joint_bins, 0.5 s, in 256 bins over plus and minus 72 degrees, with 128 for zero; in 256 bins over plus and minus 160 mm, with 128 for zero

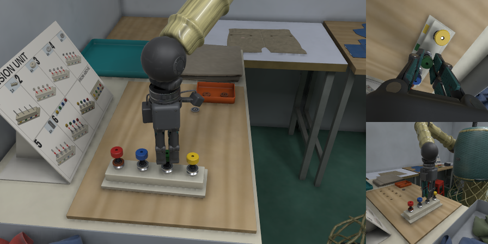R joints 112 -10 59 80 -59 -62 45, 677 314 909, 0 0 -100, -52 85 0, 25. Torso joints 629. Base. Camera 374 843 1426, 36 -73 -58, -90 -44 0

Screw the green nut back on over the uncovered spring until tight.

139 121 114 128 149 139 224 43 129 128 128 128
